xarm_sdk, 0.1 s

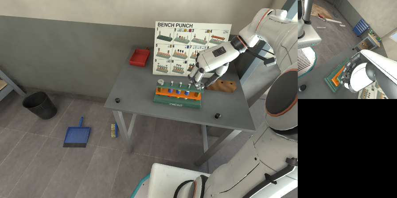R 512 15 143, 10 3 -99, -30 95 0, 22, tips 22 44 176, 33 85 177, 9 88 178, -15 61 79, -31 59 72. Base. Camera 16 171 597, 62 12 -78, 19 -98 0
arm.set_servo_cartesian([511.6, 15.3, 142.6, -179.9, 5.9, -162.2])
arm.set_gripper_position(134)
arm.move_thumb(21.5, 43.9, 176.5)
arm.move_index(33.5, 85.1, 177.5)
arm.move_middle(8.6, 88.4, 178.1)
arm.move_ring(-14.6, 61.4, 79.3)
arm.move_little(-31.2, 59.4, 72.0)
base.move(0.0, 0.0, 0.0)

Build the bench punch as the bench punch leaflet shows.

arm.set_servo_cartesian([512.4, 15.4, 140.4, -179.4, 5.8, -162.2])
arm.set_gripper_position(42)
arm.move_thumb(21.7, 55.3, 173.5)
arm.move_index(32.8, 81.2, 176.5)
arm.move_middle(8.5, 81.0, 174.6)
arm.move_ring(-14.1, 61.2, 79.6)
arm.move_little(-30.5, 59.3, 72.1)
